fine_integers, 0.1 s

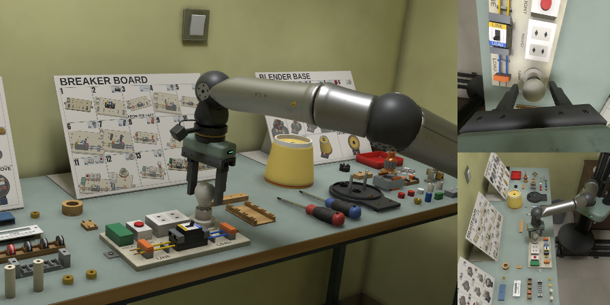R 701 -48 79, 1 -1 -100, 81 -59 1, 65. Camera 601 1122 500, 5 -96 -27, -99 -7 9
70113,-4779,7878,27869,14252,77,6475

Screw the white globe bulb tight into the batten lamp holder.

70185,-4715,7878,25776,17771,100,6475
